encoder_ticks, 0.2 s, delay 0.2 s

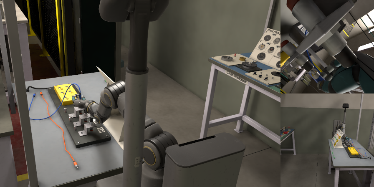R joints -17 58 -16 83 -12 -58 -68, 730 91 1009, 96 -29 5, 28 96 7, 7, tips 12 29 105, 17 48 106, 3 49 105. Torso joints 588. Base. Camera -624 437 1702, 80 -41 -43, -44 -90 5
1858,2712,1870,2996,1907,1383,1279,7,12,29,105,17,48,106,3,49,105,588,0,0,2048

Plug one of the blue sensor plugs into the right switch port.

1859,2727,1872,2986,1913,1378,1274,0,14,40,101,17,39,103,3,47,104,588,0,0,2048
